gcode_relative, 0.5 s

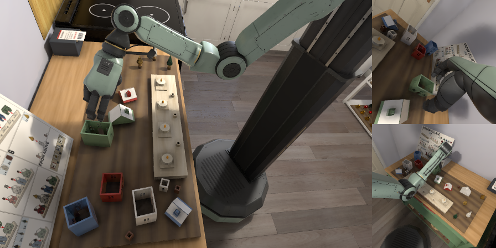R 688 -172 157, 18 -14 -97, 67 74 2, 76, tips 19 8 149, 31 103 150, 8 104 150, -13 49 80. Base. Camera 765 324 695, -41 -47 -78, -86 49 15

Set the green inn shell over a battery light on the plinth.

G91 G1 X38.4 Y19.6 Z-43.3 A-2.0 B-0.1 C9.7 S75.9
